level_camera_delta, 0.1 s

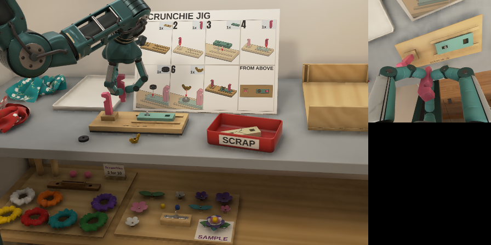R -185 430 1101, -8 100 1, 51 5 -86, 13, tips 0 -18 136, 10 6 136, -14 8 136. Camera 541, -3 43 90, 100 6 0

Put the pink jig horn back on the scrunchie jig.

R535504502500510502487t500504498i499500500m504497497
